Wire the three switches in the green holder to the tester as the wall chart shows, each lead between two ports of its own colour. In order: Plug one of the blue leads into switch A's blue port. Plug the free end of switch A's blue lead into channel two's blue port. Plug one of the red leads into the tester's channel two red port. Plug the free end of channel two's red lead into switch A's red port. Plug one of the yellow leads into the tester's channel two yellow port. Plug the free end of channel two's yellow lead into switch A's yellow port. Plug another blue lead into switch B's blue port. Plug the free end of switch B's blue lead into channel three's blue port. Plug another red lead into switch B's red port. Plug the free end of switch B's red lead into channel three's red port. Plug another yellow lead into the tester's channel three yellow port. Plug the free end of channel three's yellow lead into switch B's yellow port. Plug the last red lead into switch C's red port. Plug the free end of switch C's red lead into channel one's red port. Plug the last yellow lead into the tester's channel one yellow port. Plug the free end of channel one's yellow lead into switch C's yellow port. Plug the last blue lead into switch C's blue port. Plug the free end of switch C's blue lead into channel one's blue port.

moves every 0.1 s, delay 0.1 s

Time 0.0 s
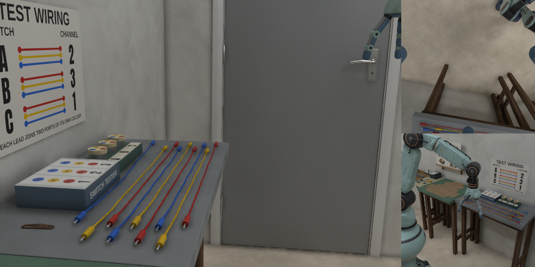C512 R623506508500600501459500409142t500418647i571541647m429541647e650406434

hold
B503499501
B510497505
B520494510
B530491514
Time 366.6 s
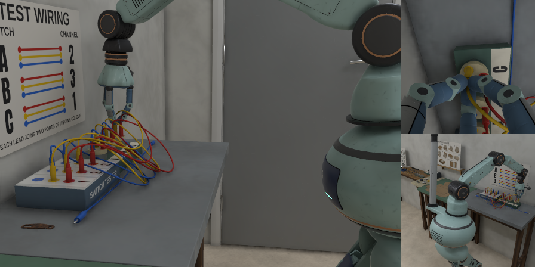C512 R442551530494600501573506432000t500490648i506504648m495503648e517451495

hold
R499501500500500500500
hold
hold
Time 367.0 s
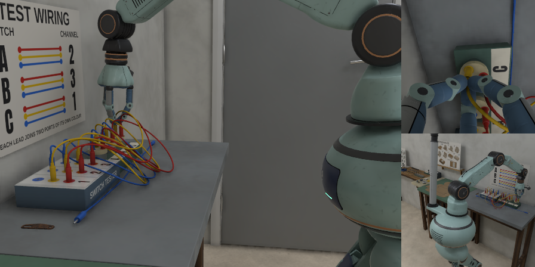C512 R442551530493600501573506432000t500490648i506504648m495503648e517451495

hold
R500500500
hold
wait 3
R499503501t500506497i492495495m507496496
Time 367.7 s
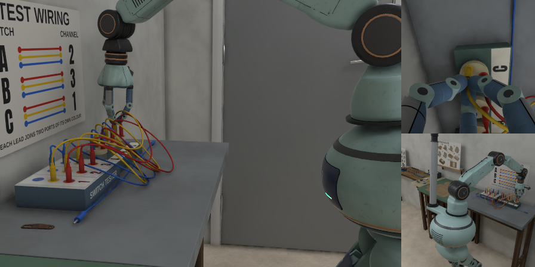C512 R442551530493600501573506432000t500490648i506504648m495503648e517451495

R500507501t500499498i500500497m499500498
R500508501499500499500t500492499i509504499m490505499
Rt500490499i511505499m488506499
Rt500490500i512506500m487507500
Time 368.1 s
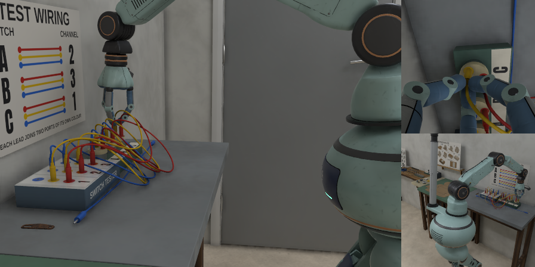C512 R442552530494600501573505432003t500488646i507505646m493504646e516452495

Rt500496500i506503500m493504500
Rm498501500
hold
R500499500
R500498500
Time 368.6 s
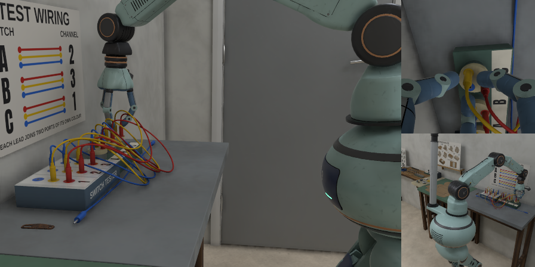C512 R442553530494600501573505432024t500480646i518510646m483510646e516452496

R500495500
R500490500
R500480499
R500468499500499500500
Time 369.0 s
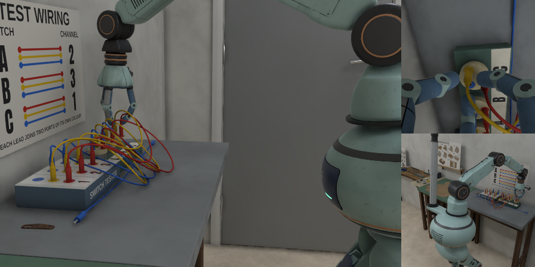C512 R442550530494600501573505432024t500480646i518510646m483510646e517451495

R502460490500496500500
R503457476500493499500
R503463458500491499500
R503478443500489499500
